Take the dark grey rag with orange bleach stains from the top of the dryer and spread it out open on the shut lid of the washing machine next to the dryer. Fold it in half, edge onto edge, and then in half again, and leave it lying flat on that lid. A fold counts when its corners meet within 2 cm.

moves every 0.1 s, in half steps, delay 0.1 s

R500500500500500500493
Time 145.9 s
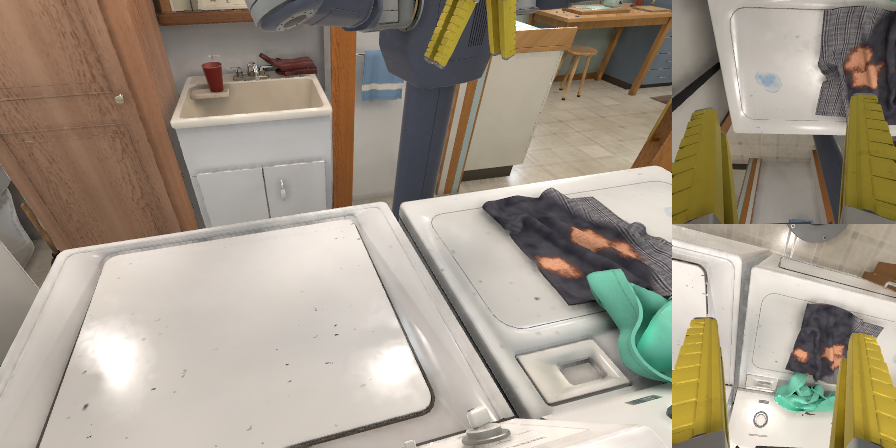C540 R563549419500600500594500535110e485517395 L690556387500600500406500465110e711515469

R505510496500516500500
R512526493500542500483
R521542490500564500500
R525550487500578500473
R525552487500584500500
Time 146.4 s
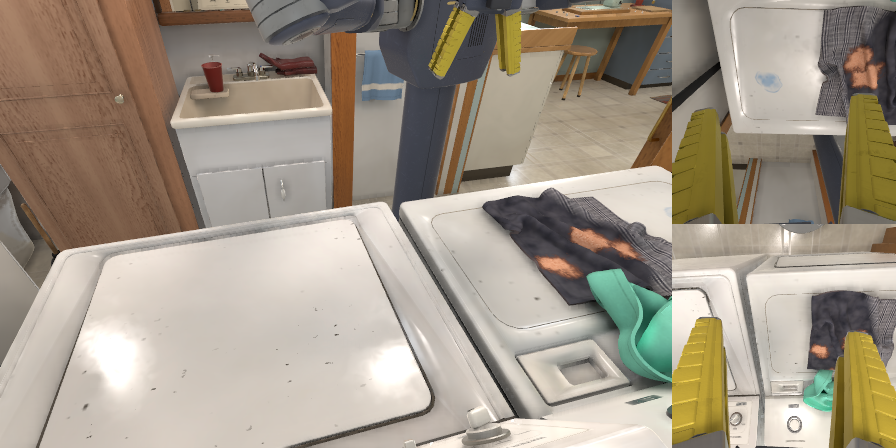C540 R566556418500600500600500501099e487521393 L690556387500600500406500465110e711515469

R523554486500586500480e526560486
R526554486500586500500e528564487
R526554486498586499489e525562490
R525554487498586499500e526560493
R523554486500586500490
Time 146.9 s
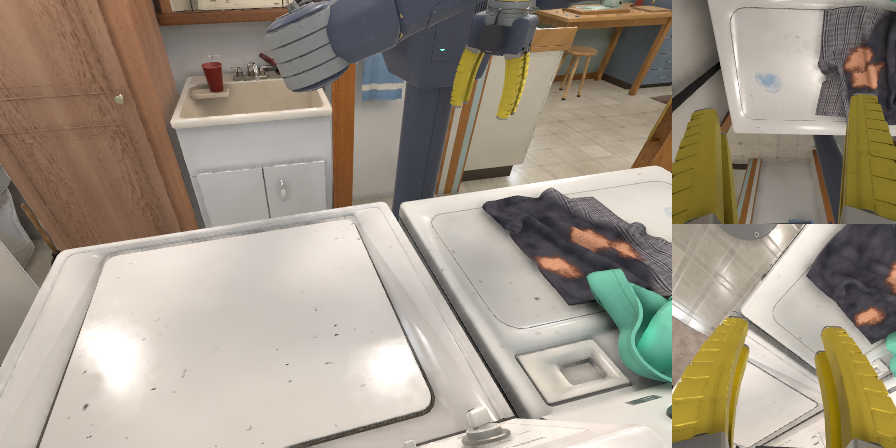C540 R573570414500600500570500429067e494537390 L690556387500600500406500465110e711515469

R526554486500584500500e518546498
R526554486498584499492e516536498
R525552487498586499500e514530500
R525554487500586500493e516538501
R526554486500586500500e516536501
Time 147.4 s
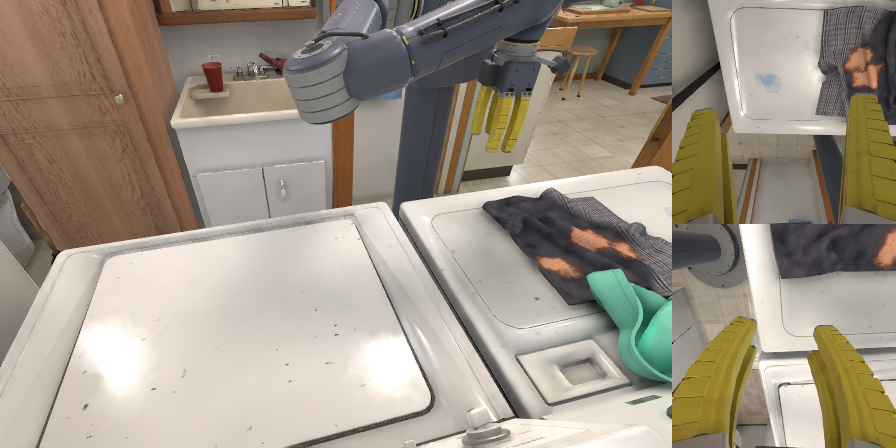C540 R580585410500600500498500400052e499549389 L690556387500600500406500465110e711515469

R524554485498586499494e515538503
R523554486498586499500e515536503
R525552487498586499494e517534504
R525552487498584499500e515530503
R525552487500582500495e517532504
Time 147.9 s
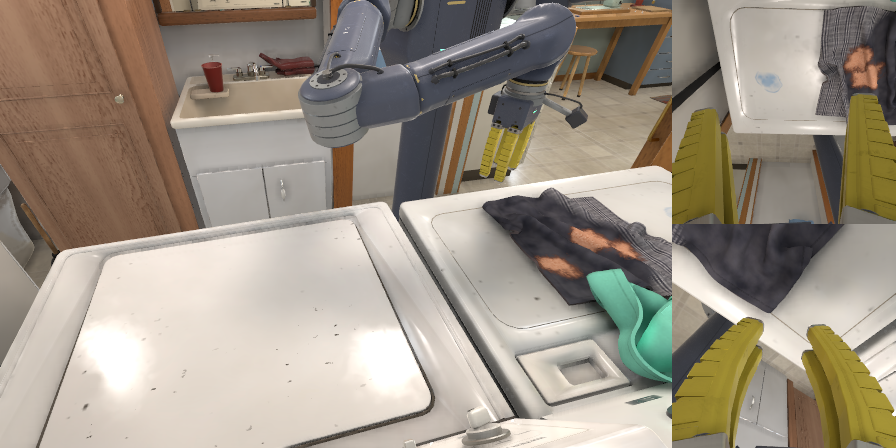C540 R587601406500600500422500437041e505560390 L690556387500600500406500465110e711515469

R522546488500572500500e514530504
R517536489498558499500e509518504
R509522494498536499500e504506500
R504508498500516500500
hold
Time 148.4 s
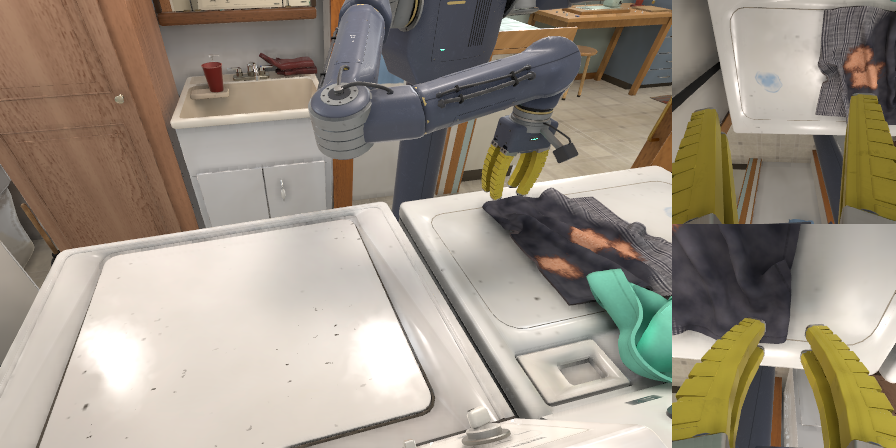C540 R591609404500600500403500477038e507564390 L690556387500600500406500465110e711515469

hold
R499502502
R500522500
R498542499
R497552501
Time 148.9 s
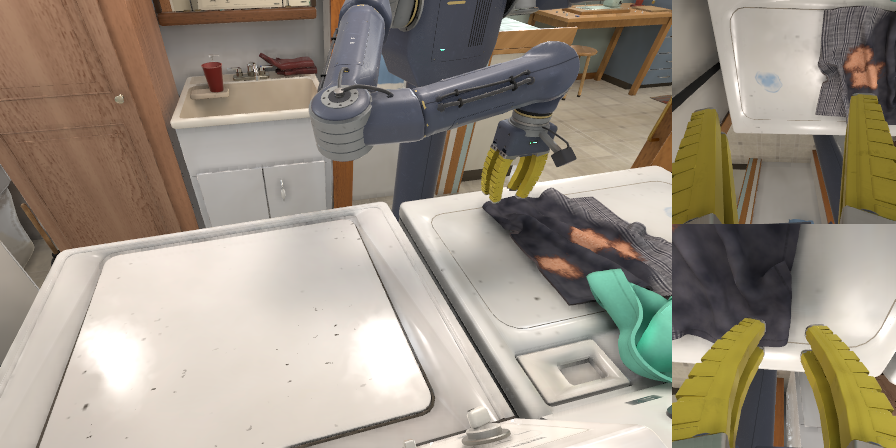C540 R591612404500600500403500477038e507565391 L690556388500600500406500465110e711515469

R496552500
R496550500
R498544499498498499489
R500528500
R503510499500500500480
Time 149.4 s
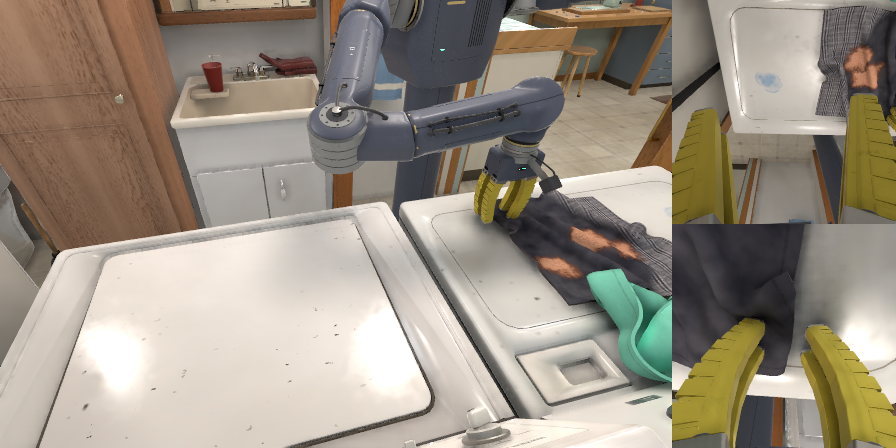C540 R590625404500600500403500476038e505573393 L690556387500600500406500465110e711515469

R504502500
R506502502500500500478
hold
R503502502
R502502501500500500494
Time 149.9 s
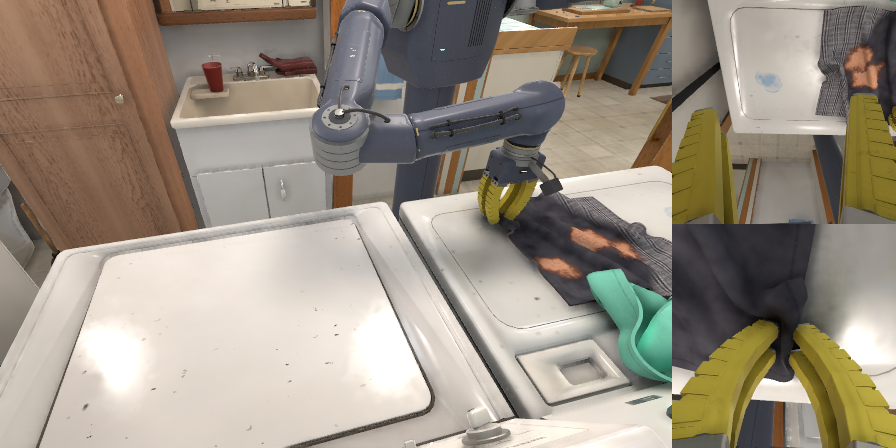C540 R591625404500600500403500476012e506574393 L690556387500600500406500465110e711515469

R502500501500500500494
hold
hold
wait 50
R500494500
R498484499
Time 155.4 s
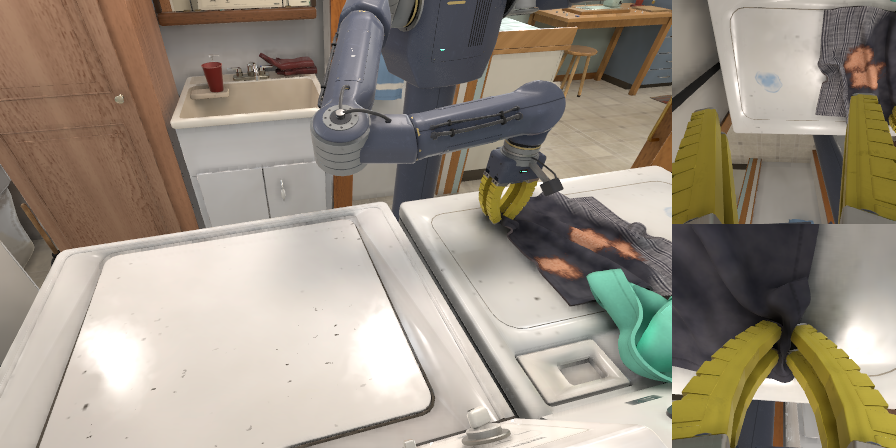C540 R592625404500600500403500476006e507574393 L690556387500600500406500465110e711515469

R489464495
R473446490
R449444476
R427452465
R410466456
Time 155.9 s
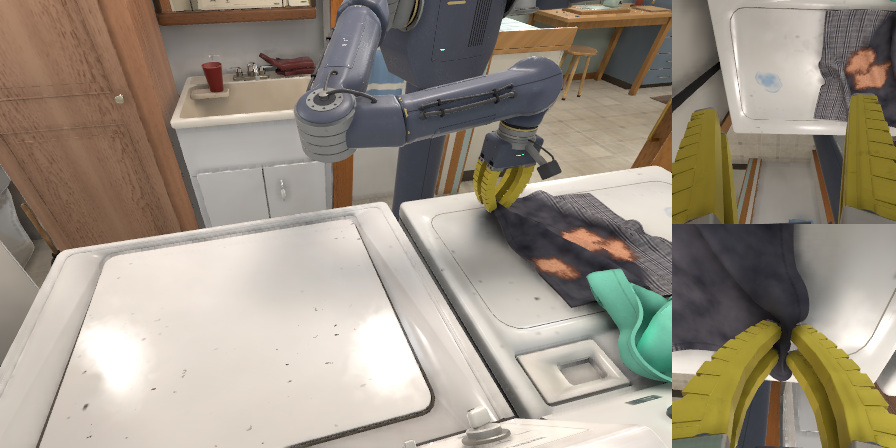C540 R584614401500600500403500476006e501567392 L690556387500600500406500465110e711515469

R397480450
R390490450
R387494450
R386496455
R385498456
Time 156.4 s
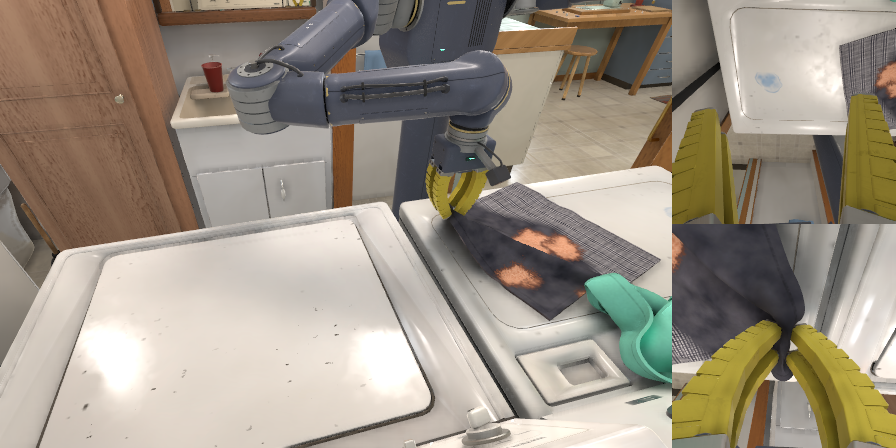C540 R552610387500600500403500476006e468557404 L690556387500600500406500465110e711515469

R385500461500502504500
R385500461498502506500
R387500465497504515500
R388498468496506524500
R388498470497508531500
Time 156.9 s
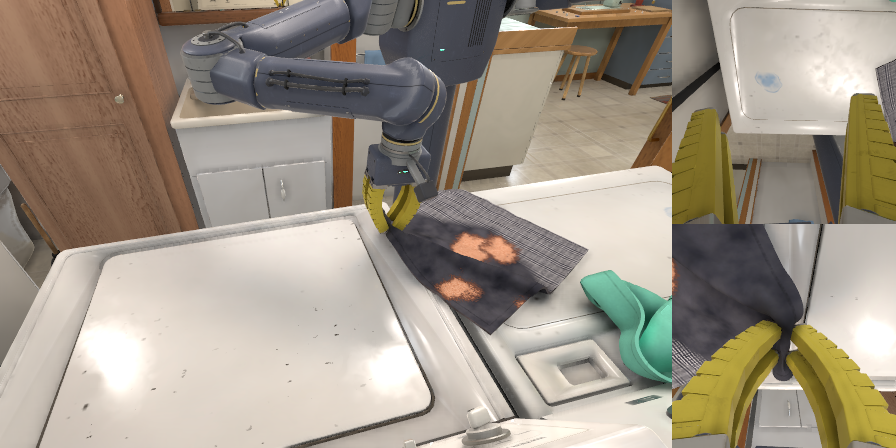C540 R525610377493600499403493479006e452551415 L690556388500600500406500465110e711515469

R387496472497508534500
R387496472496510536500
R390496471496510536500
R391498472496508536500
R400500473496508536500
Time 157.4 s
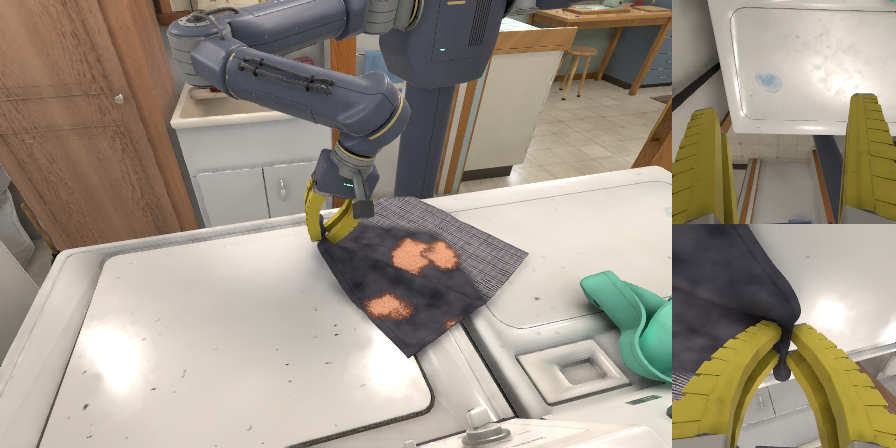C540 R494609370464593499408464487006e446545420 L690556387500600500406500465110e711515469

R444516483496510528500e509494489
R493532493494508520500e527498472
R532538499494504513500e538500463
R551536502e543498459
R560530503500502500500e542494461
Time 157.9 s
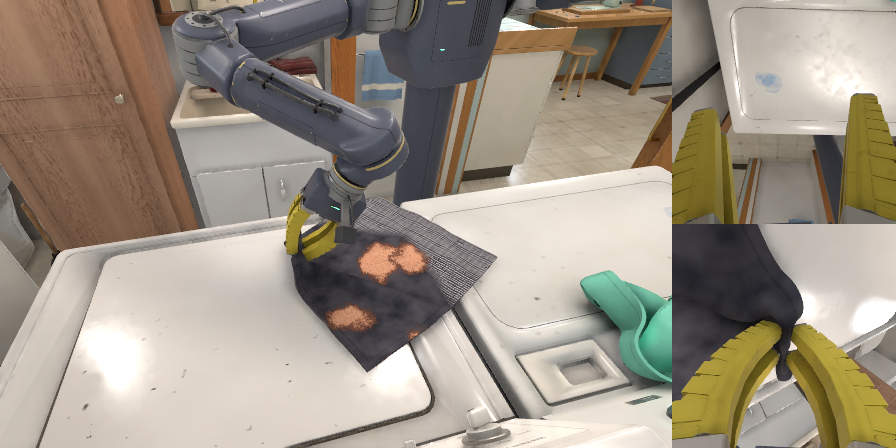C540 R488615367447585498415447494006e449543416 L690556388500600500406500465110e711515469

R562524504500500496500e539498466
R559520505500500496500
R552516505500500496518
R532506502
R511496502499500497534
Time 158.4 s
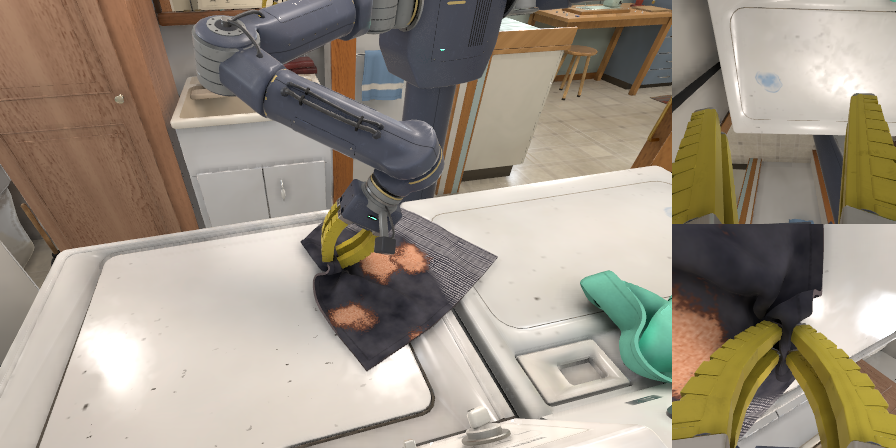C540 R503620368449586498414449494005e459544408 L690556387500600500406500465110e711515469

R500488500
R498486499
R500484500e501480498
R499486502e501478498
R499490502
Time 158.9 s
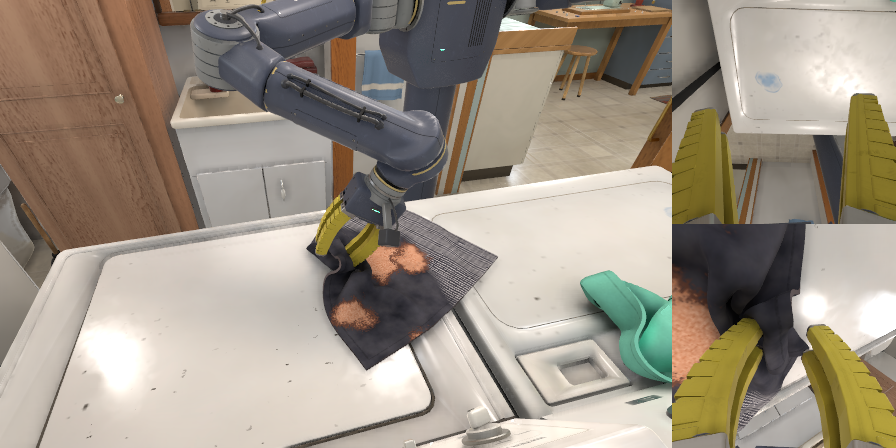C540 R504617368450587498413450495041e459542408 L690556387500600500406500465110e711515469

hold
hold
hold
R513472499
R526444493501498498500e514460490
R526440467506486487500e505458496
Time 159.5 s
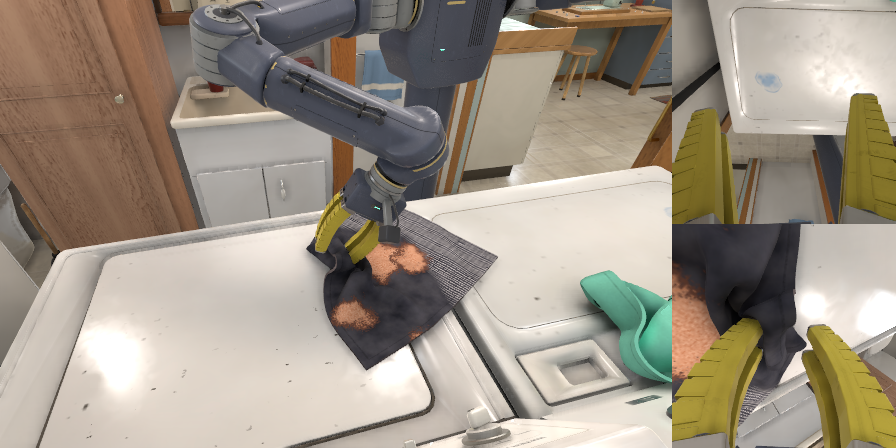C540 R504614368450587498413450494041e460539407 L690556387500600500406500465110e711515469

R513456437509472475497e490476508
R499480413512462467500
R493496400512456460500
R489502395511454457500
R485504398510456459500
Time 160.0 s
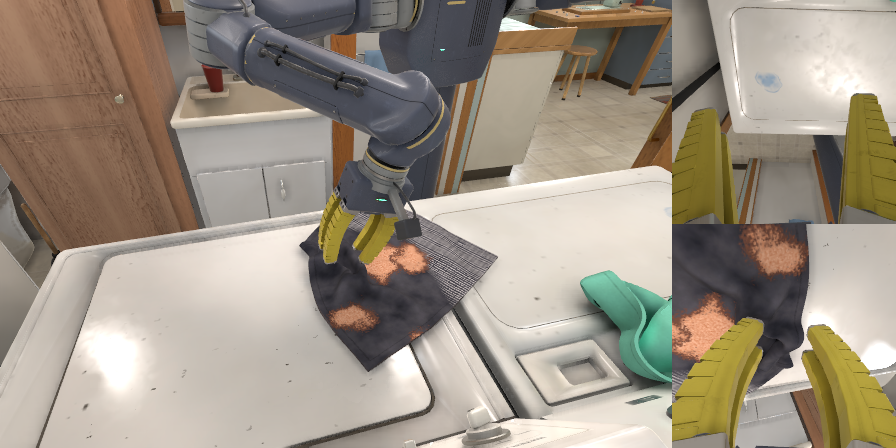C540 R507605349476597497410477463040e458535408 L690556387500600500406500465110e711515469

R487502413508462465500
R493502434506472473500
R495502463501484484500
hold
R498500499
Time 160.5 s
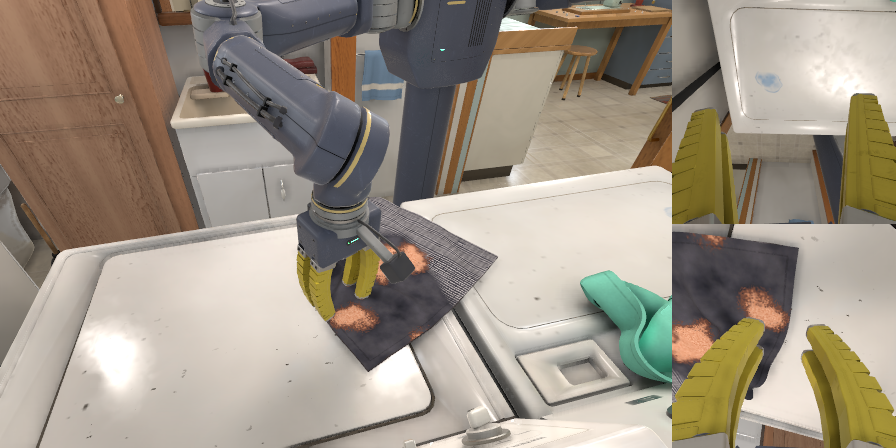C540 R505605331500600501420501441040e462537406 L690556387500600500406500465110e711515469

hold
R500504500
R499526502
R497548505500502500500
R494560506
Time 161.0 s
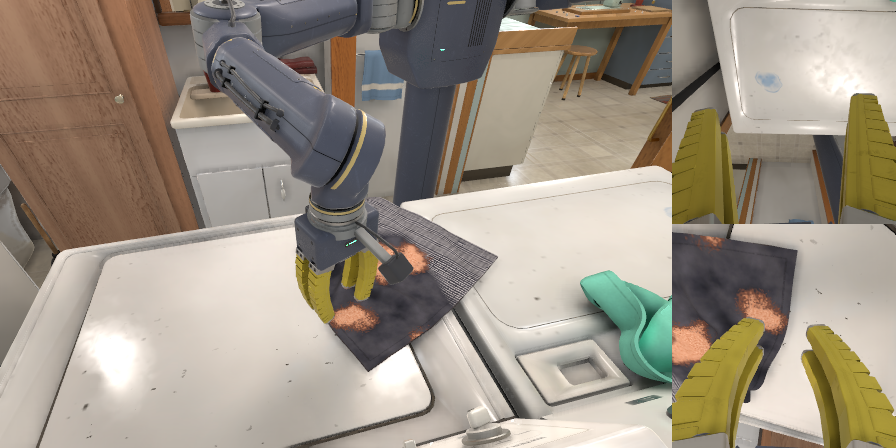C540 R505609332500600500420500441040e462539406 L690556388500600500406500465110e711515469

R494560506500504500500
R494558506
R497550505500502500488
R501530506
R507512507500502500479
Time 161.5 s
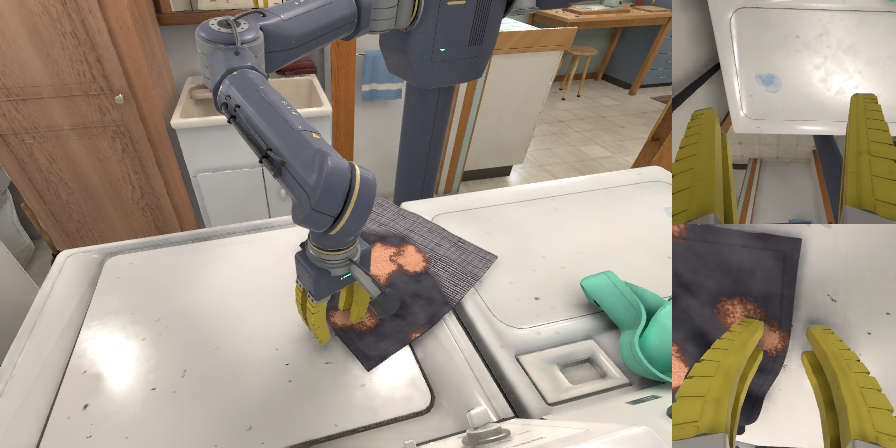C540 R503622333500600501418500443040e462544406 L690556387500600500406500465110e711515469

R509506508
R509506508499500502469
R509506508
R509506508500500500460
R506506506
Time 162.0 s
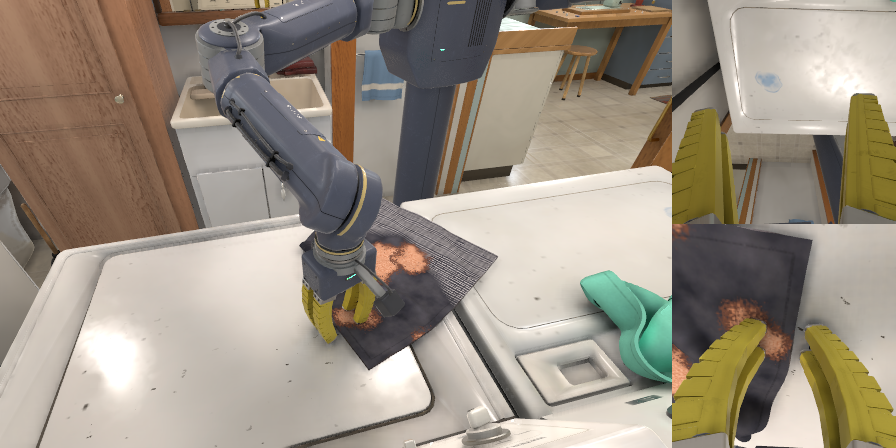C540 R506623335500600500418500443032e461545406 L690556388500600500406500465110e711515469

hold
R502504501
hold
hold
hold
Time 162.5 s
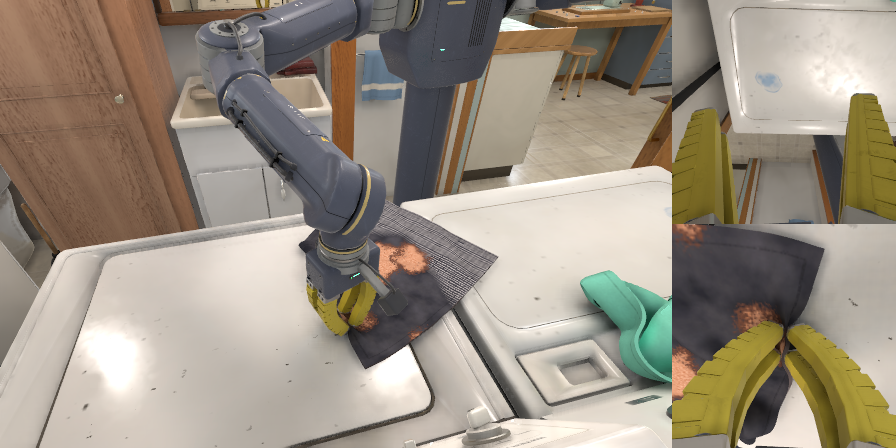C540 R507624335500600500418500443003e461545406 L690556388500600500406500465110e711515469

R499496502
R494488498
R474478493
R450472485
R428474482500504500500
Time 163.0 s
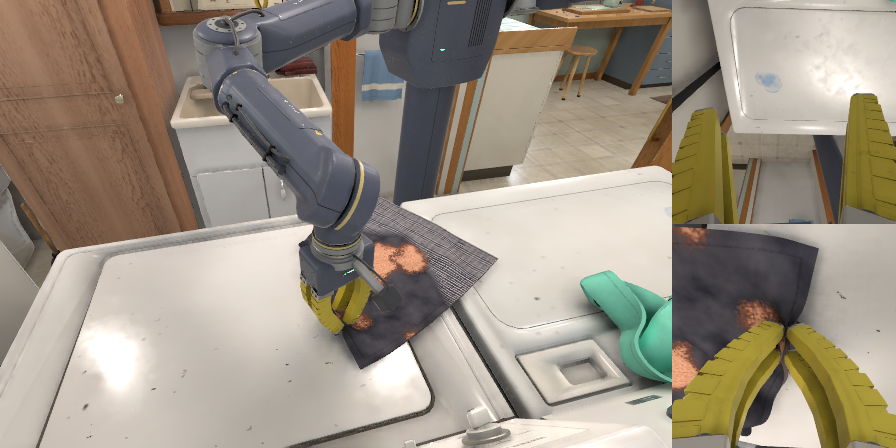C540 R503621334500600500418500443002e460544407 L690556387500600500406500465110e711515469

R412480481500510500500
R402486482500516500500
R396494485499522502500
R394498486499522502500
R393500485500522500500
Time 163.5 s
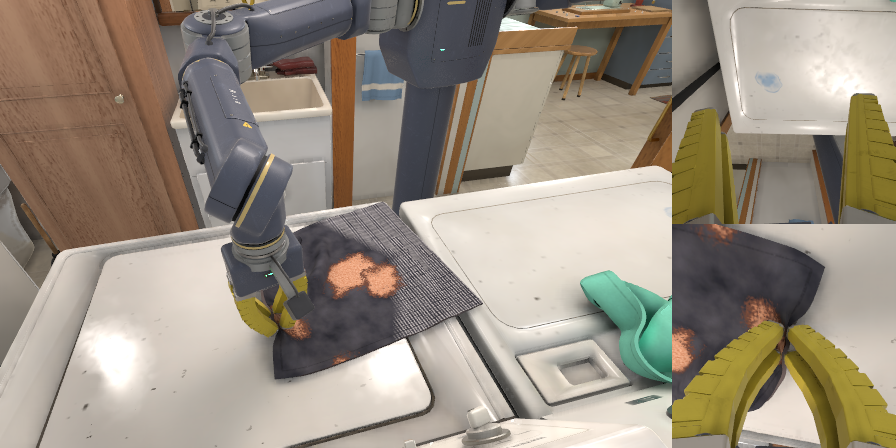C540 R478617330500600500411500455002e455542411 L690556387500600500406500465110e711515469

R393500485500522500500
R396502485499522502500
R397504486499522502500
R403510487499518502500
R419518488498512503500
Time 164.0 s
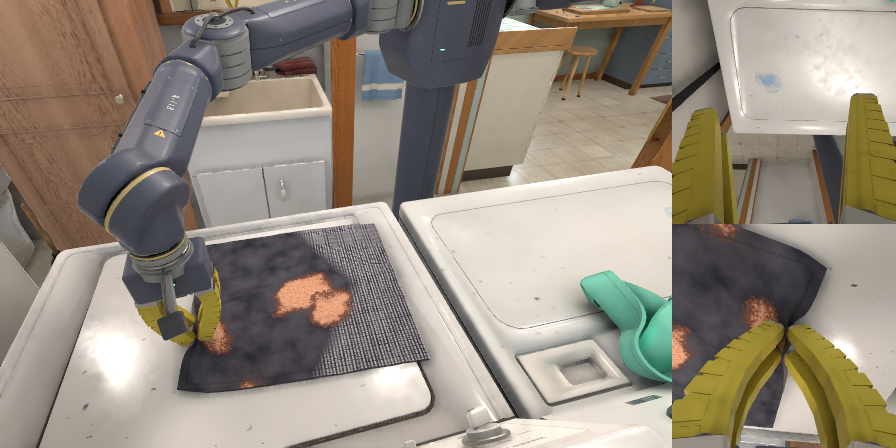C540 R450617326501600500404501473002e455543411 L690556387500600500406500465110e711515469

R442520491498504503523
R470514495
R491504496499500502538
R499498497
R501494498
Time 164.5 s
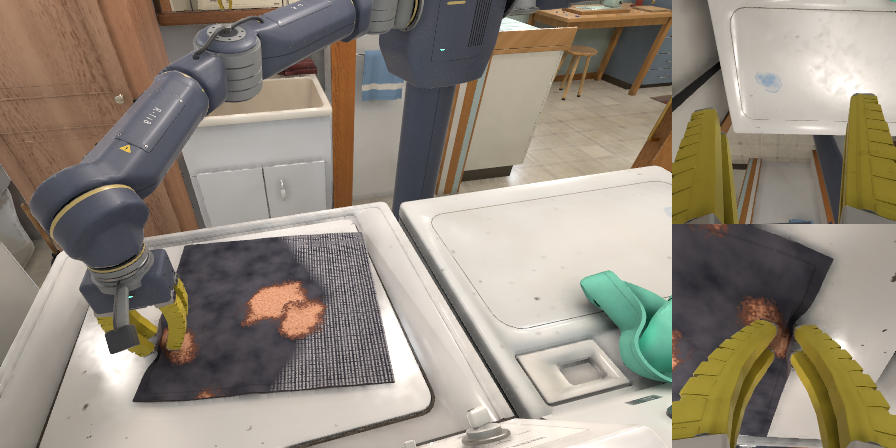C540 R440620325500600499403500477028e460546408 L690556387500600500406500465110e711515469

R500490500
R499486502
R500490500
hold
hold
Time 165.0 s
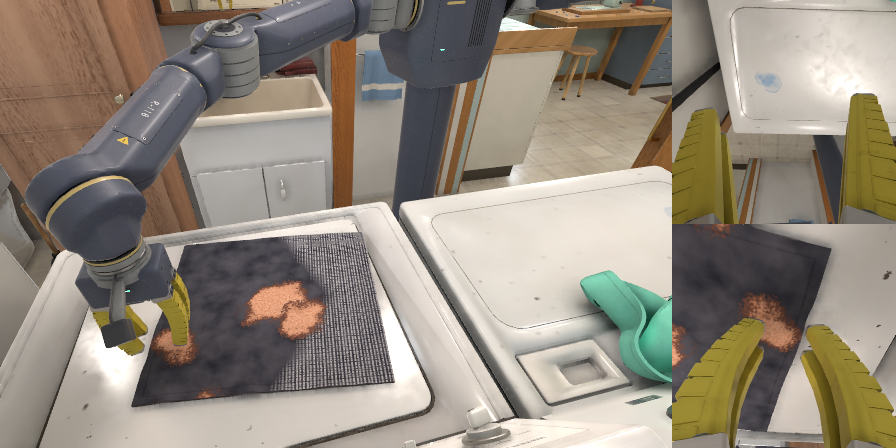C540 R440618325500600499403499477039e459545408 L690556387500600500406500465110e711515469

hold
R517484521500494500500
R538468541500486500500
R546458561501482498500
R554458571501478498497
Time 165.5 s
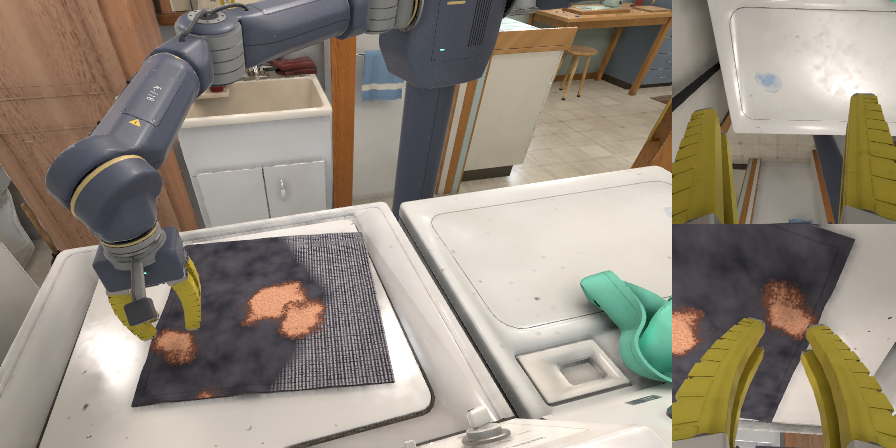C540 R445614330499600499405499470039e451542414 L690556388500600500406500465110e711515469

R554468583503476499500
R550476592503474499495
R548486595502472497500
R545492596502472497500
R538494584502476497500
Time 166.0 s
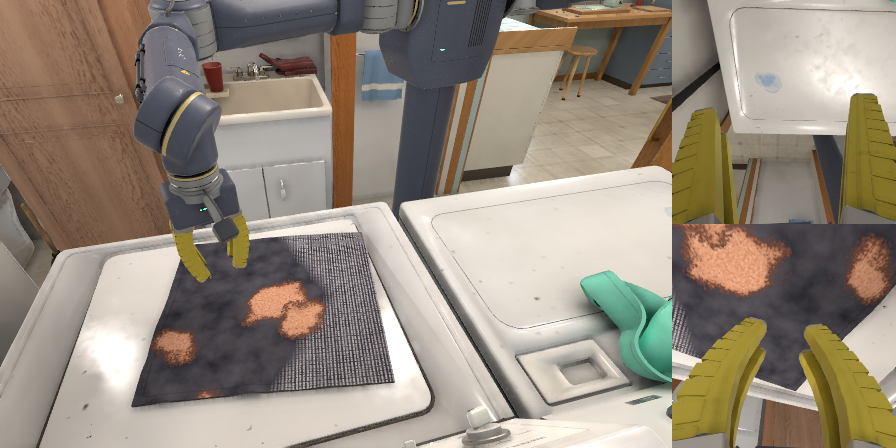C540 R458607353499600499414499449036e434538434 L690556387500600500406500465110e711515469

R530496567504482498500
R517498540503488499500
R506500516
hold
hold
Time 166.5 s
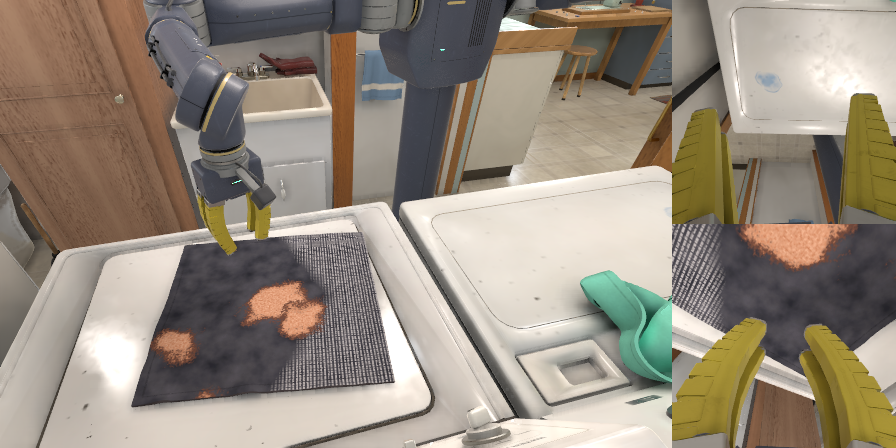C540 R463606365499600500421499439036e428537443 L690556387500600500406500465110e711515469

R475500505501514498500
R447500511501528498500
R424500515500538500500
R415500517500542500500
R413500517500544500500e482506538
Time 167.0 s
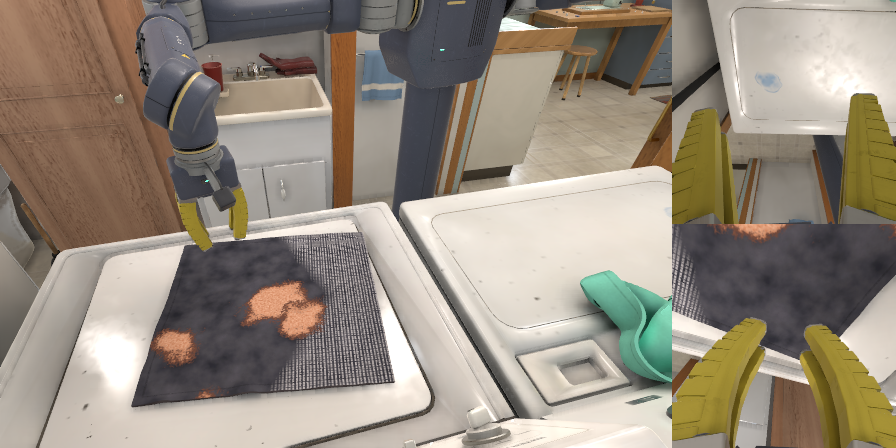C540 R449606368500600500408500461036e425537450 L690556387500600500406500465110e711515469

R417500518500542500500
R431500515500536500500
R447502511500528500500
R472500506499514502500
hold
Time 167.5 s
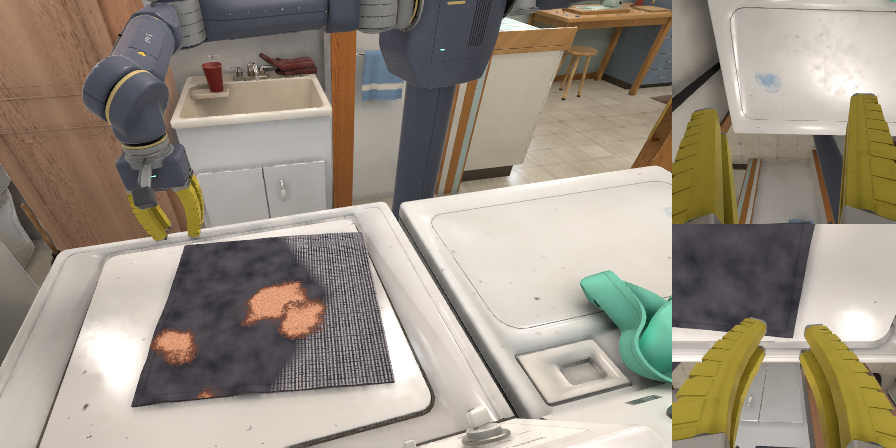C540 R433607371501600500401501488036e423538456 L690556387500600500406500465110e711515469

hold
R500500500
R500504500
R498524503
R497544505
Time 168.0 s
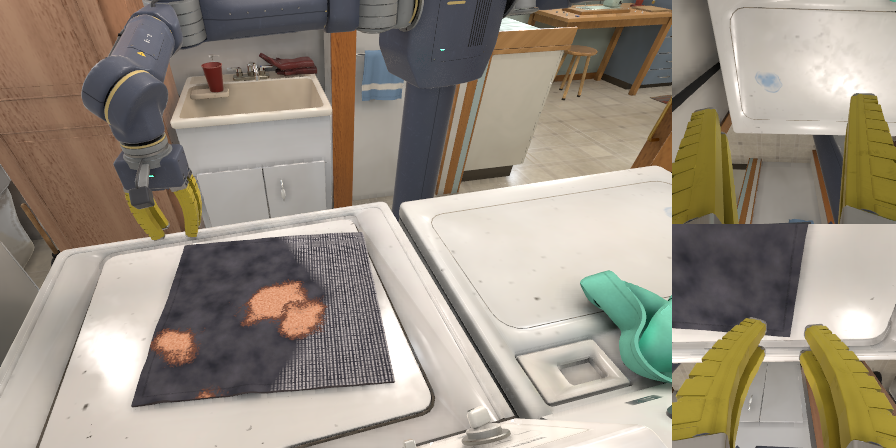C540 R433608372500600500401500488036e422538457 L690556387500600500406500465110e711515469

R494554506
R496556507
R496552507
R496546507500502500491
R501528506
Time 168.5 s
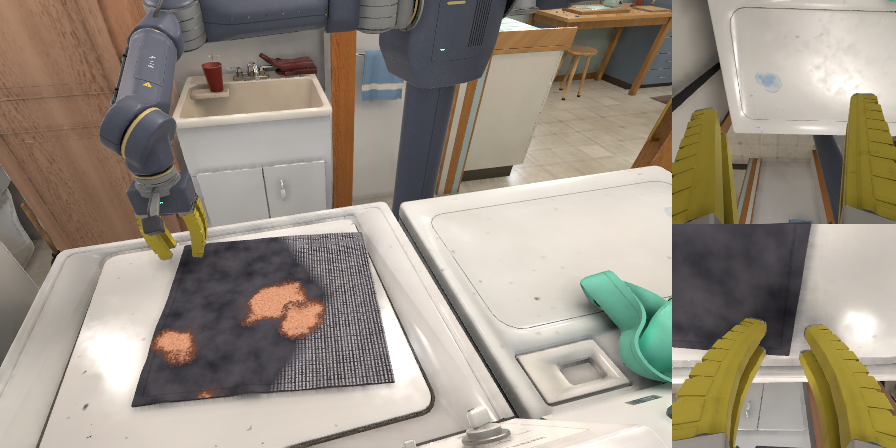C540 R432621373500600500401500489036e423538456 L690556387500600500406500465110e711515469

R508510503500500500482
R511504502
R512506500500500500473
R512506500
R509504501500500500491
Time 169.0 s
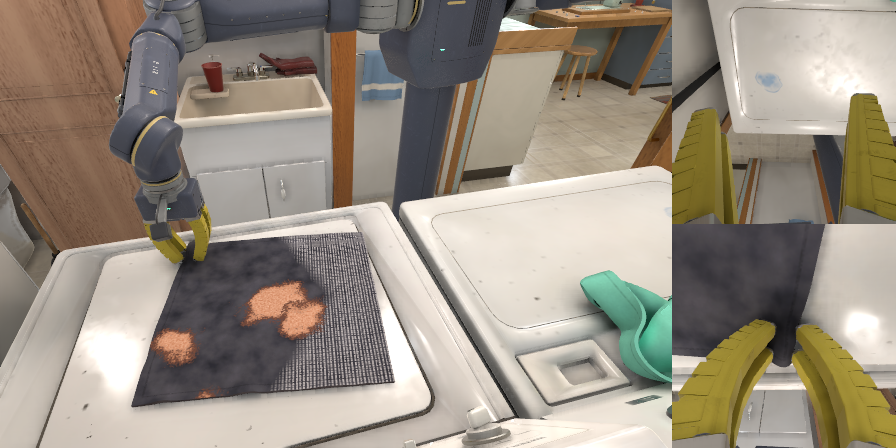C540 R434624374500600500401500489012e423538455 L690556388500600500406500465110e711515469

R506502502500498500494
R506502502500498500494
R504502500500500500494
R500502500500500500495
hold
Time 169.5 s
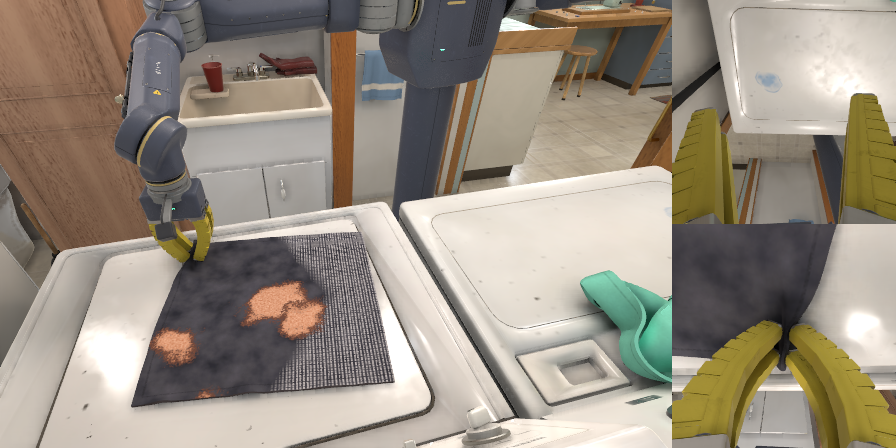C540 R435624374501600500401501489004e423538455 L690556388500600500406500465110e711515469

R500502500
hold
R500502500499500502490
hold
hold
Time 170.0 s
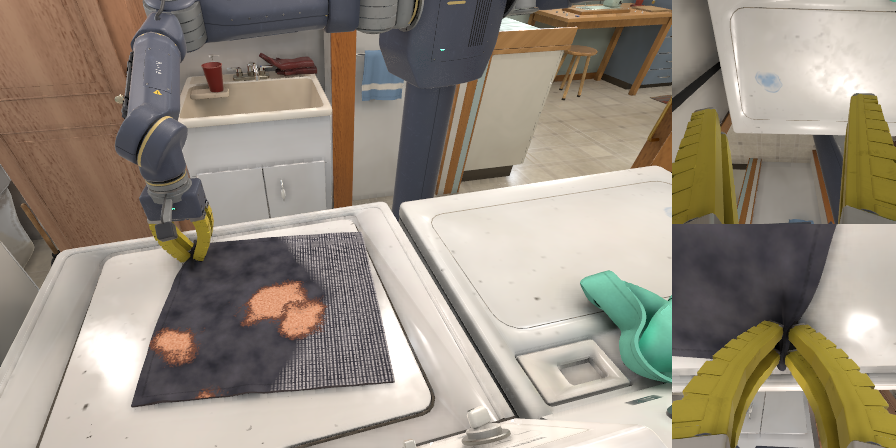C540 R435624374500600500401500489003e423538455 L690556387500600500406500465110e711515469

hold
R500496500
R500486500
R498462499501500503500
R503438499500500507500e494502513
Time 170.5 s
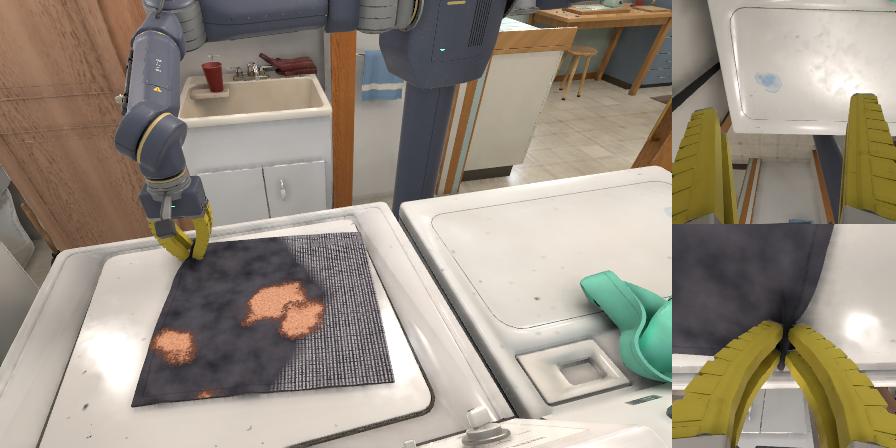C540 R435622374500600500401500489002e423538456 L690556387500600500406500465110e711515469

R527424503500500514500
R554424504499500521500
R577436507498500525500
R590448508499500528500
R597460508498500529500
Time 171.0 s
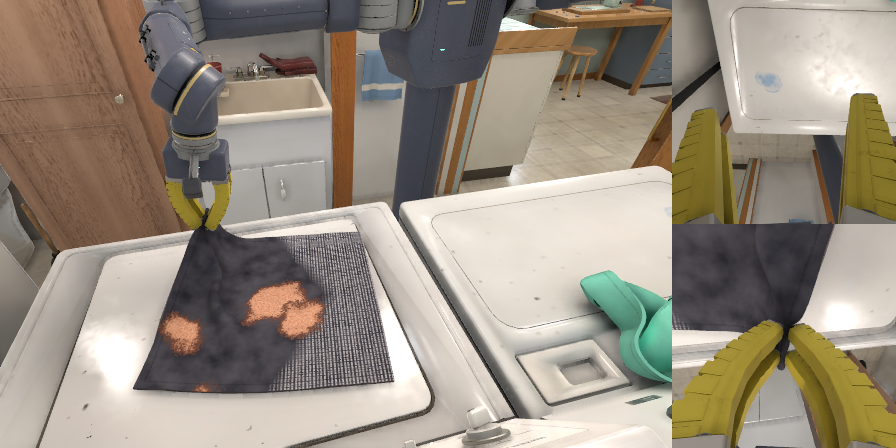C540 R447604375484599498402483489002e423537456 L690556388500600500406500465110e711515469

R602472509497500531500
R603482510498500532500
R602490509499500531500
R588498507498500525500
R571506508499500521500e550498427
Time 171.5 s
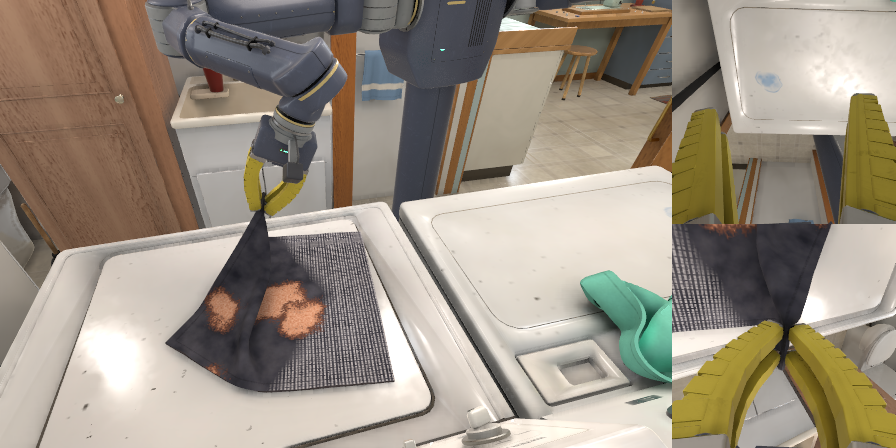C540 R474598378457590495410457490002e431538438 L690556387500600500406500465110e711515469

R562508507500500519500e552482431
R571512505500500519500e566470421
R583522508499500521500e586470408
R580526509499500521500e590476413
R565524506499500516500e581484431
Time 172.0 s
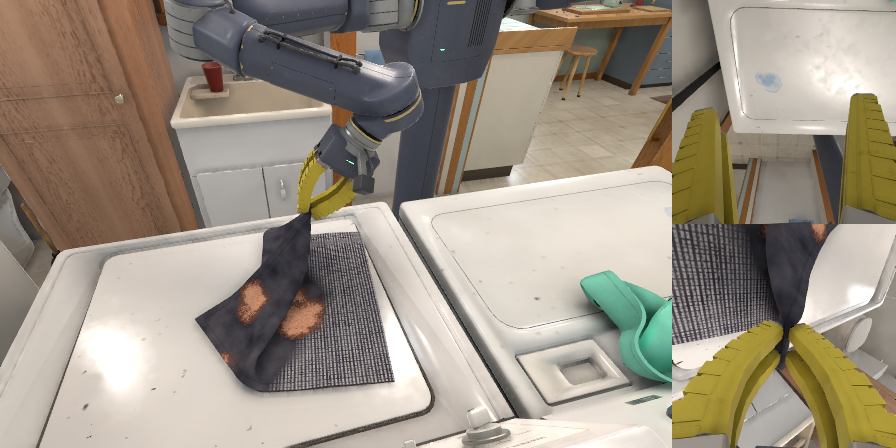C540 R493602380441580493420441491002e448533417 L690556387500600500406500465110e711515469

R540518504499500509500e553490458
hold
hold
hold
hold
